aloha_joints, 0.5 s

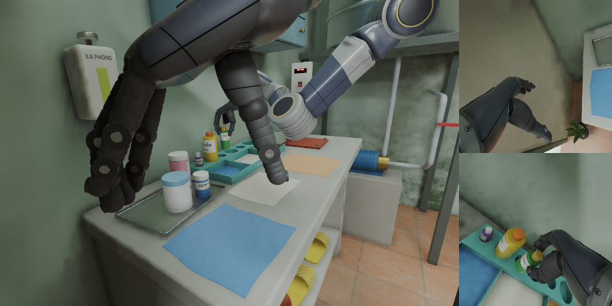R joints 10 49 63 85 -16 -74 -42, 462 -579 135, 8 -5 -100, 80 -59 10, 30, tips 15 24 124, 24 70 126, 6 69 125, -10 42 56, -22 42 51. L joints 41 68 -69 110 42 -95 53, 502 142 244, 0 0 -100, -100 0 0, 96, tips 15 12 123, 21 -106 124, 4 -106 125, -13 -107 122, -28 -104 102. Torso joints 566. Base. Camera 488 307 312, -4 -96 -29, -100 6 -5
[0.707, 1.182, -1.208, 1.925, 0.736, -1.666, 0.923, 1.00, 0.015, 0.012, 0.123, 0.021, -0.106, 0.124, 0.004, -0.106, 0.125, -0.013, -0.107, 0.122, -0.028, -0.104, 0.102, 0.183, 0.852, 1.101, 1.489, -0.280, -1.299, -0.729, 0.31, 0.015, 0.024, 0.124, 0.024, 0.070, 0.126, 0.006, 0.069, 0.125, -0.010, 0.042, 0.056, -0.022, 0.042, 0.051, 0.566, 0.000, 0.000, 0.000]

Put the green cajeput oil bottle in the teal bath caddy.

[0.708, 1.182, -1.209, 1.926, 0.736, -1.666, 0.923, 1.00, 0.015, 0.012, 0.123, 0.021, -0.106, 0.124, 0.004, -0.106, 0.125, -0.013, -0.107, 0.122, -0.028, -0.104, 0.102, 0.227, 0.829, 1.104, 1.357, -0.227, -1.144, -0.742, 0.16, 0.018, 0.046, 0.118, 0.022, 0.056, 0.122, 0.006, 0.060, 0.122, -0.011, 0.041, 0.057, -0.021, 0.041, 0.051, 0.566, 0.000, 0.000, 0.000]
